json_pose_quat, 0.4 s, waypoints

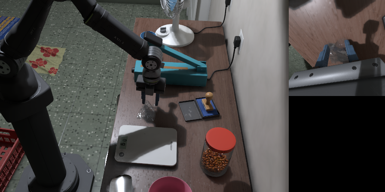R 431 382 847, -1 -1 -100, 77 64 -1, 43. Camera 1104 -221 1759, -55 46 -70, 64 77 0
{"arm": {"position": [0.431, 0.382, 0.847], "rotation": [0.002, -0.426, -0.905, 0.006], "gripper": 0.043}}

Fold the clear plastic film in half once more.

{"arm": {"position": [0.431, 0.381, 0.830], "rotation": [0.005, -0.426, -0.905, 0.008]}}
